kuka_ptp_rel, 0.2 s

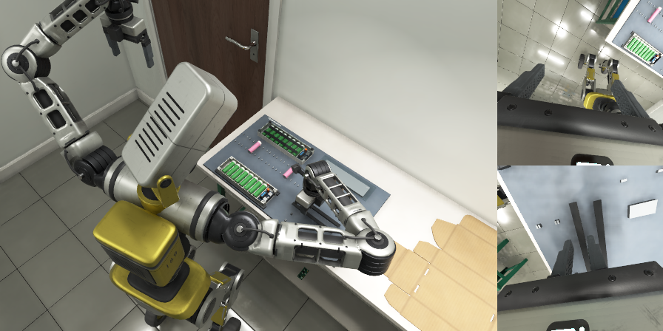R joints 110 77 -123 125 -94 76 -27, 338 -318 52, 0 1 -100, 96 -27 0, 23. L joints 163 44 -126 85 -44 115 -145, 343 282 448, 0 0 -100, 0 -100 0, 110. Torso joints 378. Base. Camera -281 -384 1076, 54 25 -80, 44 -90 2

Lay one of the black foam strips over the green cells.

R: PTP_REL {A1 -1.37, A2 0.06, A3 -0.62, A4 -0.38, A5 -1.32, A6 -1.48, A7 -0.13}
R: GRIP(33.5)
L: PTP_REL {A1 0.05, A2 0.00, A3 0.01, A4 0.05, A5 0.03, A6 0.01, A7 0.05}
